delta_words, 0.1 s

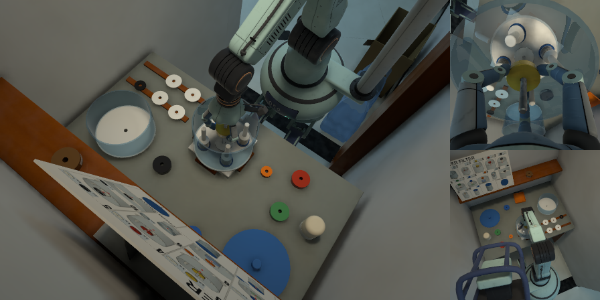R 44 786 429, 0 100 0, -60 0 -80, 48, tips 0 -34 146, 27 15 145, -27 15 145. Base. Camera 916, 5 91 42, 100 -6 0

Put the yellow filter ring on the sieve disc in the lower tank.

R right 1 down 12 away 1 tipaway 0 close 15t500508497i491494497m509494497 B500500500
